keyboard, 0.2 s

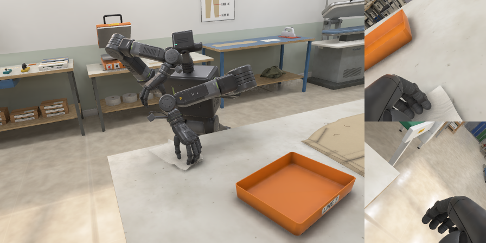R -150 402 1169, -5 100 4, -92 -3 -40, 65, tips 15 7 125, 21 87 125, 4 86 125, -13 87 122, -27 89 109. L -23 541 898, -4 100 -6, -68 2 74, 44, tips 15 -15 124, 21 -73 126, 4 -75 125, -13 -73 122, -27 -76 109. Camera 1407, -2 39 92, 100 6 0

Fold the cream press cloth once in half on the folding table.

L> x18 index 0 4 0 middle 0 2 0 ring 0 3 0 little 0 3 0
